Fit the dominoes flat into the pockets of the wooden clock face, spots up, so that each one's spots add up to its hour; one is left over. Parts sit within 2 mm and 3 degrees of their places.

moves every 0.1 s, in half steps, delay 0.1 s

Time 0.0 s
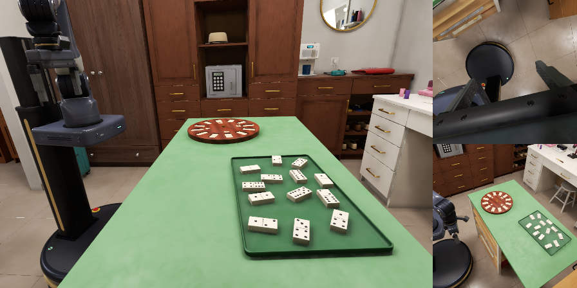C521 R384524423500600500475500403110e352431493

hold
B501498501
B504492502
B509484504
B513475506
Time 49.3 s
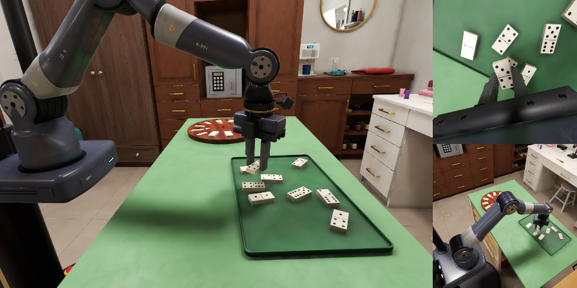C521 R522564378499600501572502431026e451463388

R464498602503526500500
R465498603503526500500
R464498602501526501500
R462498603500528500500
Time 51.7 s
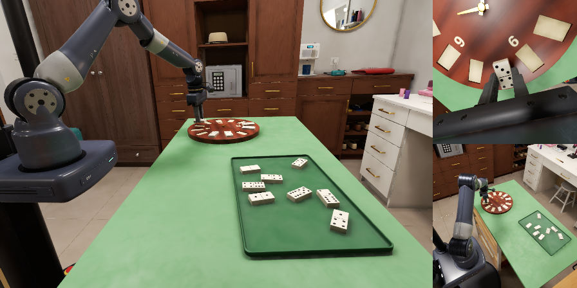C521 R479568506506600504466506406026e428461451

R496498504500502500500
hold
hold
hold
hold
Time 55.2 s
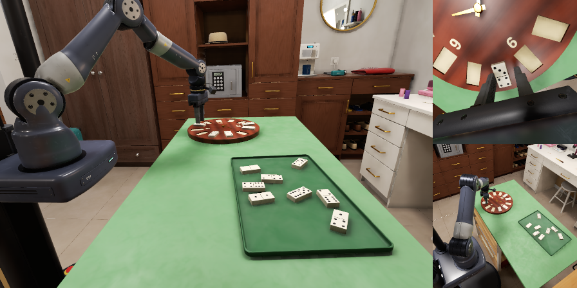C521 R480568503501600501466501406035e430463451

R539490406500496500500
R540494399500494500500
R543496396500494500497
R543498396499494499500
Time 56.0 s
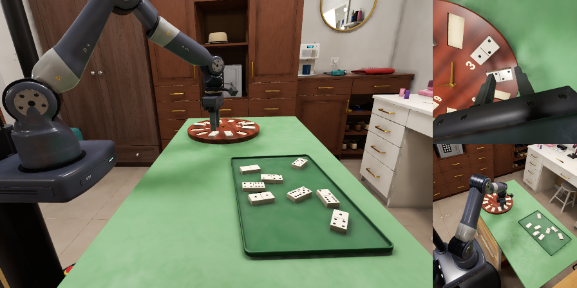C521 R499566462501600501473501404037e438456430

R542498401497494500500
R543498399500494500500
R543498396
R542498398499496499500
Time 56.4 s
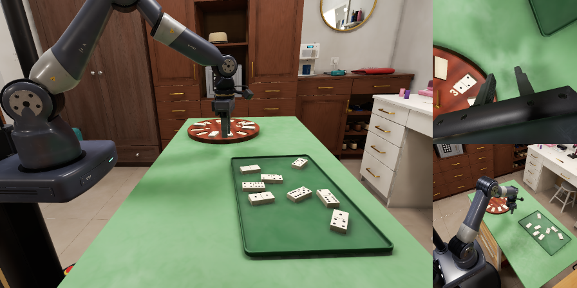C521 R510566438500600501478501403037e444457417

R542498401499494499500
R543498399500494500500
R542500398500494500500
R542500398499494499500
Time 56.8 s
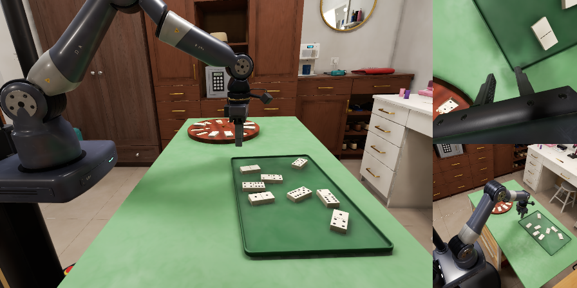C521 R518566419500600501481501402037e448459409

R542502401499496499500
R542508401500496500500
R538516408500496500500
R533520418499496499500
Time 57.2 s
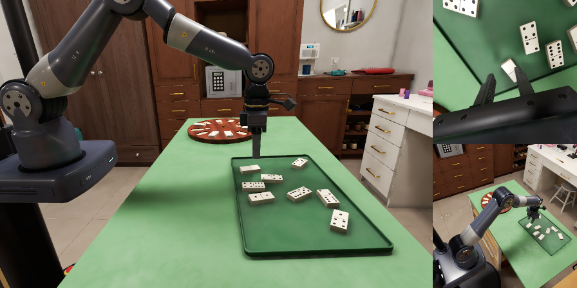C521 R528567397500600501485501401037e454466398

R524516442499496499500
R515510462
R507504479
hold
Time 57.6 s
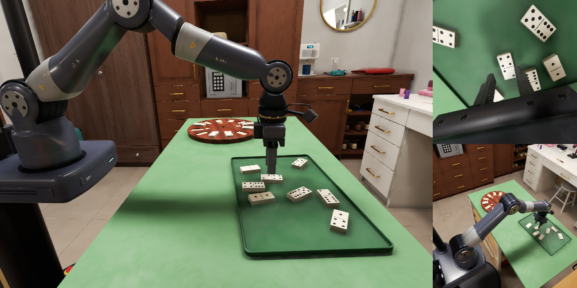C521 R534571383500600500487501401037e458473391

hold
hold
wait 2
R497498503
hold
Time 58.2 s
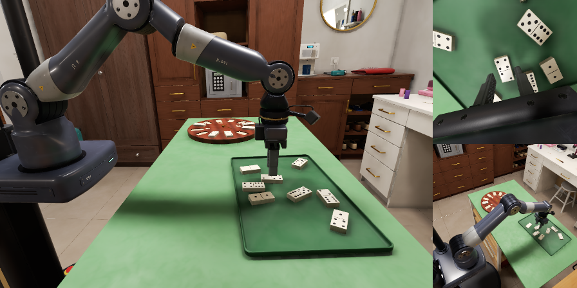C521 R534571383500600500487500401037e458473391

hold
hold
R499510499499500501500
R500522497
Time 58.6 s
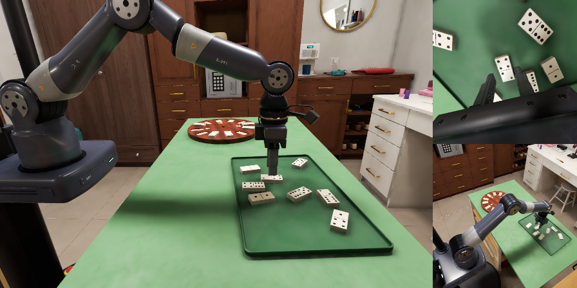C521 R534571383500600500487500401037e458473391

R499524499
R499520499
R499512499
R500508500
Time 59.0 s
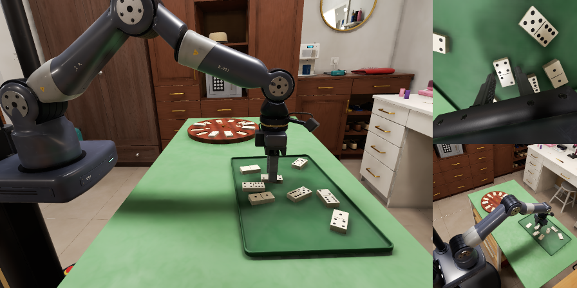C521 R534576383500600500487500401037e460476391

hold
R497500500
R497498500500500500485
hold
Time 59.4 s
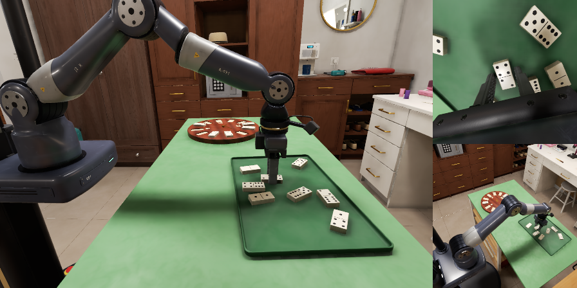C521 R534577383500600500487500401037e460476391

hold
hold
hold
hold
R497484500500500500494
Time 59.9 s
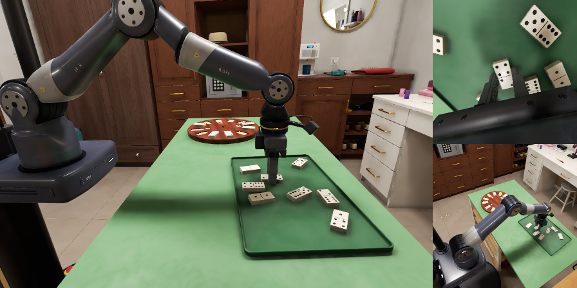C521 R534577383500600500487500401026e460476391

R497468503
R490452518500498500500
R479448538500496500500
R465458561500496500500
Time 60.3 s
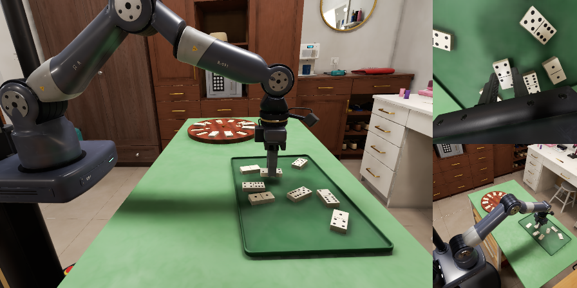C521 R533571385500600500488500401026e458473392

R457472578501494499500
R452486588501492499500
R450492594503492500500
R448496598503494500500
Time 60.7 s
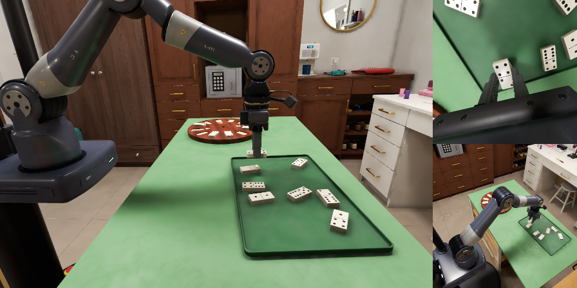C521 R525565400501600500492500400026e451462400

R450498594501494499500
R448498595501492499500
R447498597503492500500
R448498592503492500500
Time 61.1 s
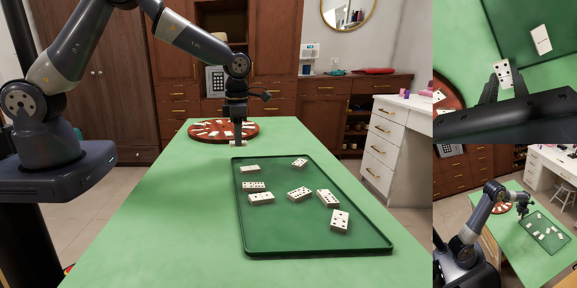C521 R514564422501600501498501400026e445456410

R450498594501492499500
R447498597501492499500
R450498594504494499500
R450498594504494499500
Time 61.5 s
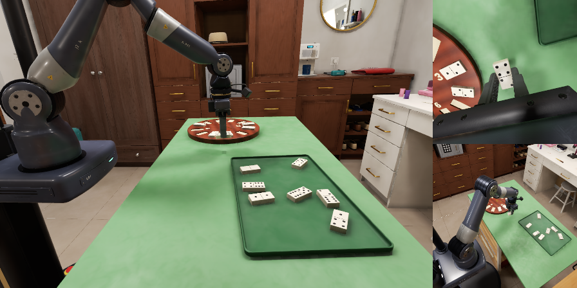C521 R502564445502600502504502400026e437452422

R448500595503492500500
R450500594503492500500
R448498595503492500500
R448502595501492499500
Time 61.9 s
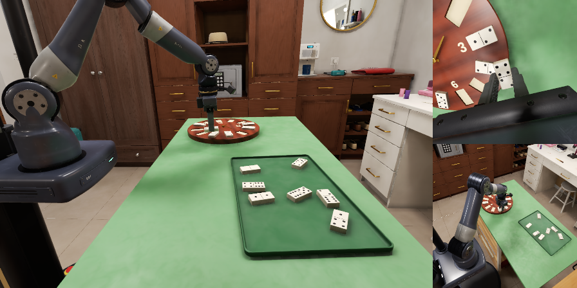C521 R492565463503600504509503400026e433452429

R450506594501494499500
R455512585503494500500
R459516575503494500500
R469514557503496500500
